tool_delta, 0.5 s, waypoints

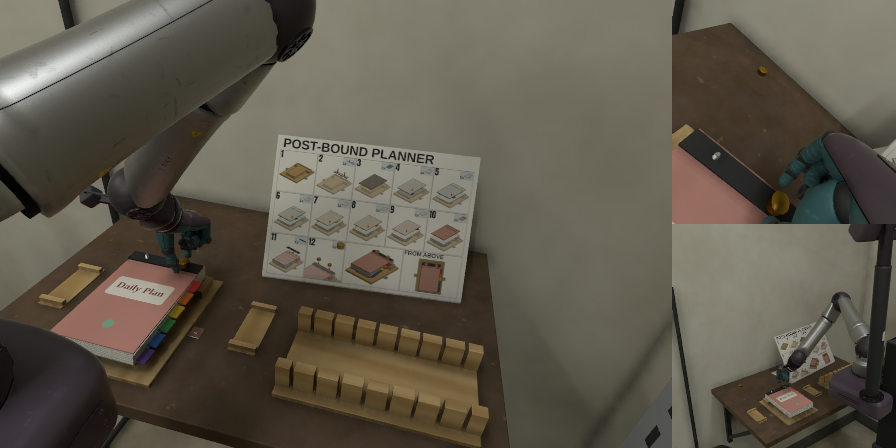R -258 512 651, 1 100 0, 15 0 99, 18, tips 15 23 124, 15 70 126, 7 43 74, -10 40 66, -21 39 60. Base. Camera 592, 4 53 84, 100 -7 0

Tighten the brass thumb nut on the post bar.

R498498500500501368492t500506500i500494500m500500500r500500499l500500500 B500500500
